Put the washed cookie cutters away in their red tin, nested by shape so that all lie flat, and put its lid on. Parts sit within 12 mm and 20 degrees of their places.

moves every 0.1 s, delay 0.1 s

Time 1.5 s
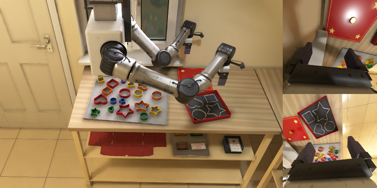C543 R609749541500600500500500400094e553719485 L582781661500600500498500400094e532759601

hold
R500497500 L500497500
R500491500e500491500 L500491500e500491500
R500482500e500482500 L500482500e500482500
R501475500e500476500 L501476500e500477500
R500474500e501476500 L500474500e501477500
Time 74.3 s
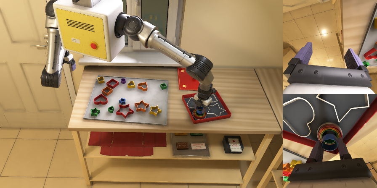C543 R594816545500600500576500435043e569701506 L372797628500600500591500460094e373751546

R500504499
R500503500
hold
hold
hold
R500501501
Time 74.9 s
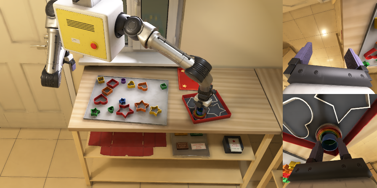C543 R594818544500600500576500435043e568704505 L372797628500600500591500460094e373751546

R499502502
R499503502
R499504501
R499505500
R499505499
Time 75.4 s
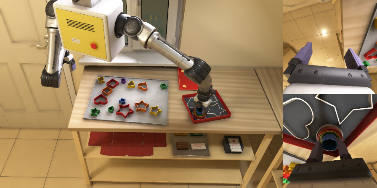C543 R594819545500600500576500435043e567706505 L372797628500600500591500460094e373751546

R500505500
R500505500
R500506500
R500506500
R500505500
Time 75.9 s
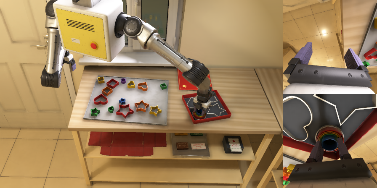C543 R594822545500600500576500435043e566709505 L372797628500600500591500460094e373751546

R500503500
hold
hold
hold
R500500500500500500510
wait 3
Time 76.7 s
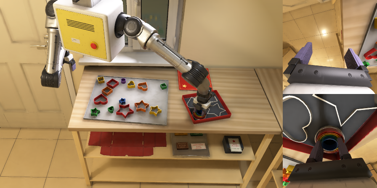C543 R594823545500600500576500435043e565711505 L372797628500600500591500460094e373751546

hold
hold
R500497500
R500493500
R500486501
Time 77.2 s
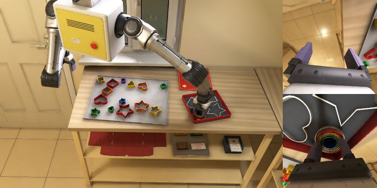C543 R594823545500600500576500435053e565711505 L372797628500600500591500460094e373751546

R498480501
R489480508500499500500
R477486516500498500500
R467493523500497500500
R461497524500497500500
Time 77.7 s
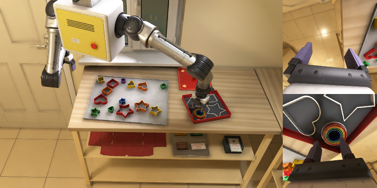C543 R589814549501600500577500436053e569701506 L372797628500600500591500460094e373751546

R459499525500497501497
R458499526500497501500
R458500528500496500500
R457500528500496500500
R457501528500497500500
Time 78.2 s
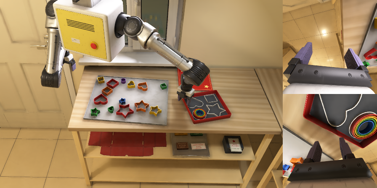C543 R567813562500600500581500441053e565709504 L372797628500600500591500460094e373751546

R457501528500497500496
R456501528500496500500
R455501527500496500500
R455501527500497501500
R456501528500497501500
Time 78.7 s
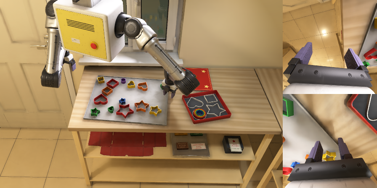C543 R544814577501600500585499447046e556728507 L372797628500600500591500460094e373751546

R457501529500496500500
R458501529500496500500
R458500528501497500500
R458500528501497500500
R457499528500497500500
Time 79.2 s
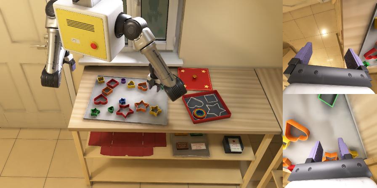C543 R521814592500600500588500452046e543747516 L372797628500600500591500460094e373751546

R457499529500497500500
R457500529500496500500
R458500528500496500500
R457500528500497500500
R457500528500497501500
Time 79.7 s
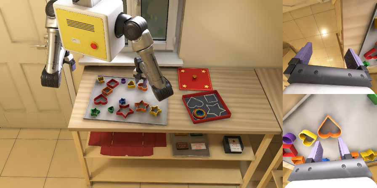C543 R498814607501600500591499458046e528761532 L372797628500600500591500460094e373751546

R458500527500497501500
R461500524500497500500
R465501521500497500500
R470503519500497500500
R476506515500498500500
